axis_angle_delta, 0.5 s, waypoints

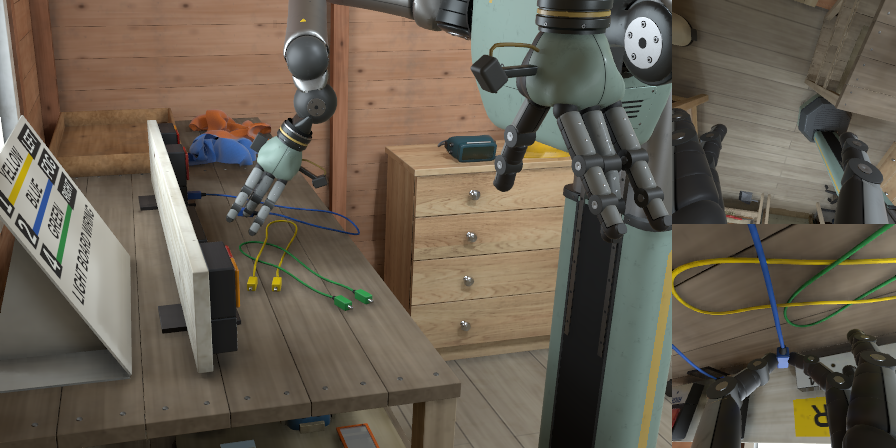R 463 -339 69, 46 -23 -85, 44 90 0, 9, tips 0 -15 144, 23 77 145, 0 11 146, -23 77 145. L 435 469 325, 0 0 -100, 0 -100 0, 126, tips 0 76 145, 23 -101 130, 0 -74 147, -23 -101 130. Base. Camera 889 1013 541, -38 -86 -34, -92 40 1

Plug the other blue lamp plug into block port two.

right position: 1.8 4.4 -0.3; rotation: -0.01 -0.01 1.00 19.7; gripper: 0.0; thumb: 0.0 0.9 -0.3; index: 0.0 0.0 0.0; middle: 0.0 -1.6 -0.8; ring: 0.0 0.0 0.0
left position: 0.0 -0.1 0.1; rotation: 0.45 -0.89 -0.12 0.1; thumb: 0.0 0.0 0.0; index: 0.0 -0.2 -0.2; ring: 0.0 -0.2 -0.2
base: 0.0 0.0 0.0
